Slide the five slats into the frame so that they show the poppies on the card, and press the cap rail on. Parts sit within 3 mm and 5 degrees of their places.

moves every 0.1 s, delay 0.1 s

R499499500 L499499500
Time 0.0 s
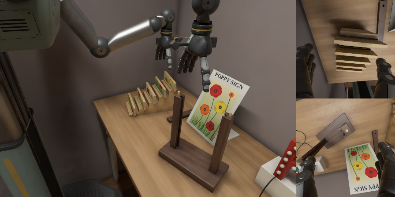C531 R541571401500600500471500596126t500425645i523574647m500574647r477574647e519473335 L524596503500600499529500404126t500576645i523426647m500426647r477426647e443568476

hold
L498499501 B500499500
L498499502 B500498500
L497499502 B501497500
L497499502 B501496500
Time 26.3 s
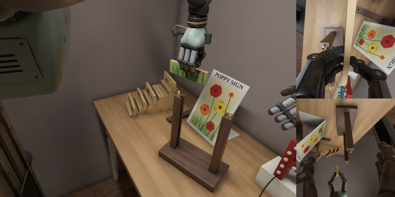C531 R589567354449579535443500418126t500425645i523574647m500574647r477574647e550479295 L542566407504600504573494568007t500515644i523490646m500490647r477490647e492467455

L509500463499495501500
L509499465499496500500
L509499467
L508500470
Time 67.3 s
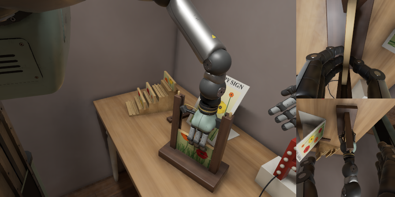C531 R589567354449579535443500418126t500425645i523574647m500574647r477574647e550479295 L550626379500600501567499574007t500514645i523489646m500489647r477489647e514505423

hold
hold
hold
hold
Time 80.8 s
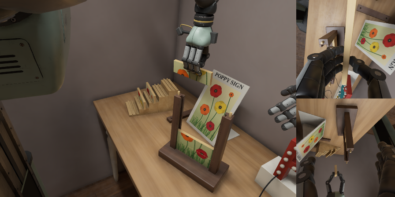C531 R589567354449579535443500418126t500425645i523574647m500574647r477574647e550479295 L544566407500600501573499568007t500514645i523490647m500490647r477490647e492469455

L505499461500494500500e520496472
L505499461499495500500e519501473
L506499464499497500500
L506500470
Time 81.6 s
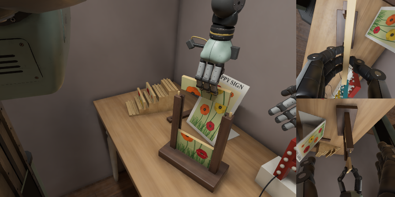C531 R589567354449579535443500418126t500425645i523574647m500574647r477574647e550479295 L549570380500600500567500574007t500514645i523490647m500490647r477490647e506469434

L499510498
L499507500
L498503500
hold
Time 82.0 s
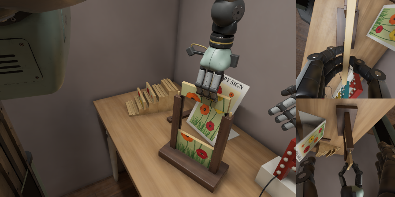C531 R589567354449579535443500418126t500425645i523574647m500574647r477574647e550479295 L550574379500600500567500574007t500514645i523490647m500490647r477490647e508472433

hold
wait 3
L498500502
hold
hold
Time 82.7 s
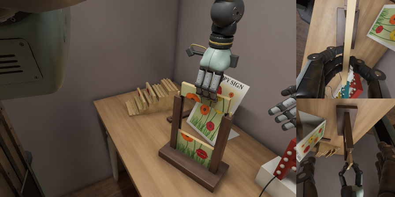C531 R589567354449579535443500418126t500425645i523574647m500574647r477574647e550479295 L549574379500600500567500574007t500514645i523490647m500490647r477490647e508473433

hold
L499500500
L499501501
L498502501
L499502500
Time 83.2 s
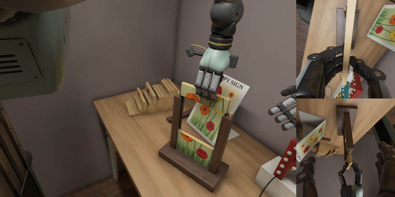C531 R589567354449579535443500418126t500425645i523574647m500574647r477574647e550479295 L549575379500600500568500574007t500514645i523490647m500490647r477490647e508473433

L499503499
L498504499
L498505500
L498505500
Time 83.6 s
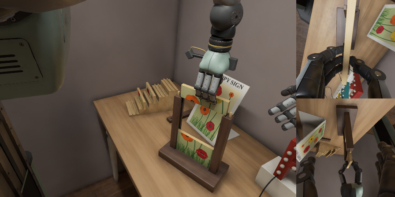C531 R589567354449579535443500418126t500425645i523574647m500574647r477574647e550479295 L549576379500600500567500574007t500514645i523490647m500490647r477490647e508474433

L498506500
L498505500
L499505501
L499504501
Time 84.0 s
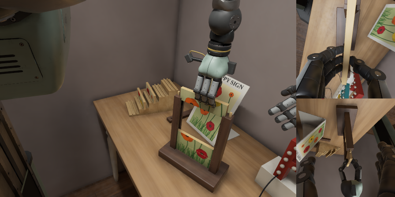C531 R589567354449579535443500418126t500425645i523574647m500574647r477574647e550479295 L549579379500600500567500574007t500514645i523490647m500490647r477490647e509476433

L499504500
L498504500
L498505500
L498505500
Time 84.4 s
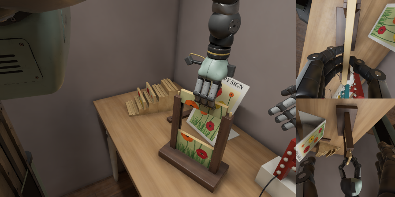C531 R589567354449579535443500418126t500425645i523574647m500574647r477574647e550479295 L549581379500600500568500574007t500514645i523490647m500490647r477490647e509477433

L499505500
L499505500
L499505500
L498505500
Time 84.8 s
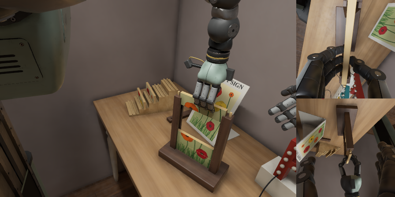C531 R589567354449579535443500418126t500425645i523574647m500574647r477574647e550479295 L549584379500600500568500574007t500514645i523490647m500490647r477490647e510479433

L498505500
L498505500
L498505499e502502496
L498505499
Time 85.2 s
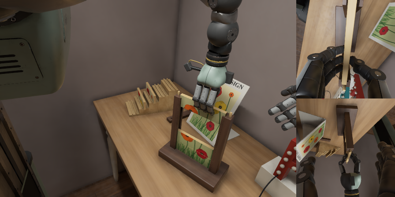C531 R589567354449579535443500418126t500425645i523574647m500574647r477574647e550479295 L549587379500600500567500574007t500514645i523490647m500490647r477490647e510481433

L499505499
L498505500
L498505500
L498505500
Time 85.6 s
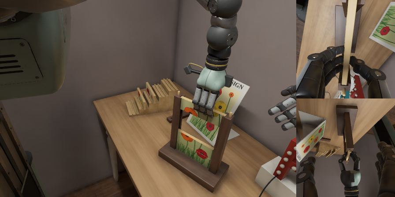C531 R589567354449579535443500418126t500425645i523574647m500574647r477574647e550479295 L549589379500600500567500574007t500515645i523490647m500490647r477490647e510481432

L498505500
L499504500
L499504500
L499505500
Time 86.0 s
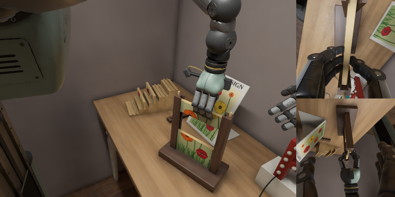C531 R589567354449579535443500418126t500425645i523574647m500574647r477574647e550479295 L549592379500600500568500574007t500515645i523490647m500490647r477490647e511483432

L500505500
L500504500
L499504501
L499504501
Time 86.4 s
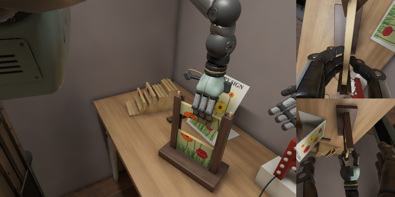C531 R589567354449579535443500418126t500425645i523574647m500574647r477574647e550479295 L550594379500600500568500574007t500515645i523490647m500490647r477490647e511485431

L499504500
L499504500
L499504501
L498505500
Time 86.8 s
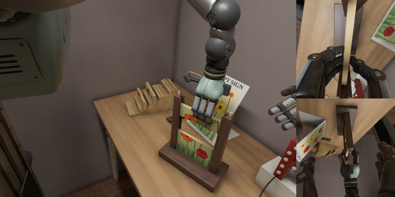C531 R589567354449579535443500418126t500425645i523574647m500574647r477574647e550479295 L550596379500600500568500574007t500515645i523490647m500490647r477490647e511486431

L498505500
L499504500
L499504500
L499505500
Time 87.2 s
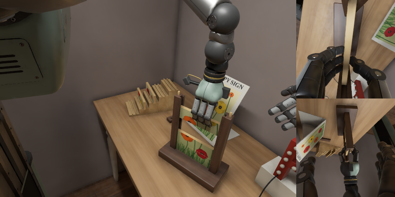C531 R589567354449579535443500418126t500425645i523574647m500574647r477574647e550479295 L550599379500600500568500574007t500515645i523490647m500490647r477490647e512488430

L498505500
L498505500
L499504500
L499504500
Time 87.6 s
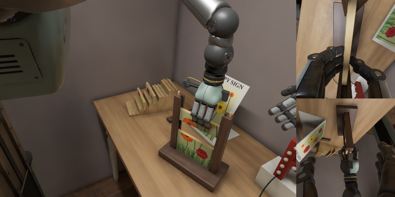C531 R589567354449579535443500418126t500425645i523574647m500574647r477574647e550479295 L550601379500600500567500574007t500515645i523490647m500490647r477490647e512490430

L499505500
L499505500
L499504500t500486494i500507498r500506498
L499505500
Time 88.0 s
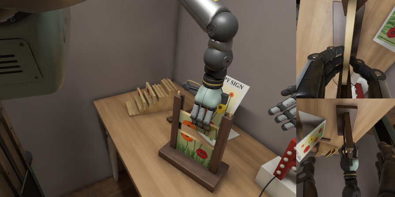C531 R589567354449579535443500418126t500425645i523574647m500574647r477574647e550479295 L550604379500600500567500574007t500515645i523490647m500490647r477490647e512491430

L499505500
L499505501
L500505501
L500505500
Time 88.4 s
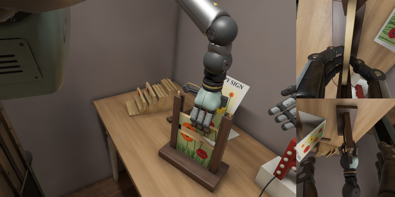C531 R589567354449579535443500418126t500425645i523574647m500574647r477574647e550479295 L550606379500600500568500574007t500514645i523490647m500490647r477490647e512493429

L499504500
L499505500
L499505501
L499505501
